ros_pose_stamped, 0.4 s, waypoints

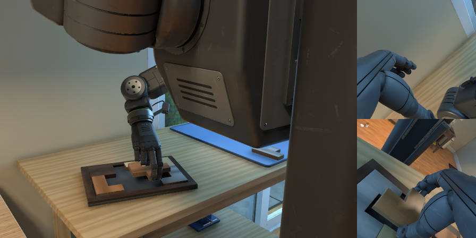R 396 -18 856, 0 0 -100, -97 26 0, 58, tips 13 5 105, 19 75 105, 5 75 105, -8 34 48, -18 34 43. L 513 -24 1144, 0 0 -100, -100 0 0, 81, tips 13 10 103, 18 -89 104, 3 -90 105, -11 -90 102, -24 -88 86. Base. Camera -269 368 1204, 79 -55 -27, -57 -82 1
right_pose: {position: {x: 0.3957, y: -0.0184, z: 0.8559}, orientation: {x: -0.610, y: 0.793, z: 0.002, w: 0.001}}
right_gripper: {position: 0.0582}
right_thumb: {thumb_x: 0.0129, thumb_y: 0.0047, thumb_z: 0.1048}
right_index: {index_x: 0.0194, index_y: 0.0754, index_z: 0.1055}
right_middle: {middle_x: 0.0053, middle_y: 0.0755, middle_z: 0.1051}
right_ring: {ring_x: -0.0084, ring_y: 0.0344, ring_z: 0.0478}
right_little: {little_x: -0.0181, little_y: 0.0338, little_z: 0.0435}
left_pose: {position: {x: 0.5135, y: -0.0238, z: 1.1439}, orientation: {x: 0.708, y: -0.707, z: -0.001, w: 0.001}}
left_gripper: {position: 0.0806}
left_thumb: {thumb_x: 0.0126, thumb_y: 0.0103, thumb_z: 0.1033}
left_index: {index_x: 0.0177, index_y: -0.0890, index_z: 0.1043}
left_middle: {middle_x: 0.0033, middle_y: -0.0895, middle_z: 0.1053}
left_ring: {ring_x: -0.0105, ring_y: -0.0901, ring_z: 0.1021}
left_little: {little_x: -0.0237, little_y: -0.0879, little_z: 0.0857}
base: {forward: 0.0000, left: 0.0000, turn_left: 0.000}

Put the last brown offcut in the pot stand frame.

right_pose: {position: {x: 0.3957, y: -0.0199, z: 0.8487}, orientation: {x: -0.614, y: 0.789, z: -0.014, w: 0.028}}
right_gripper: {position: 0.0433}
right_thumb: {thumb_x: 0.0139, thumb_y: 0.0225, thumb_z: 0.1037}
right_index: {index_x: 0.0197, index_y: 0.0663, index_z: 0.1056}
right_middle: {middle_x: 0.0056, middle_y: 0.0664, middle_z: 0.1041}
right_ring: {ring_x: -0.0085, ring_y: 0.0341, ring_z: 0.0483}
right_little: {little_x: -0.0177, little_y: 0.0339, little_z: 0.0435}
left_pose: {position: {x: 0.5134, y: -0.0241, z: 1.1440}, orientation: {x: 0.708, y: -0.707, z: -0.001, w: 0.000}}
base: {forward: 0.0001, left: 0.0002, turn_left: -0.001}
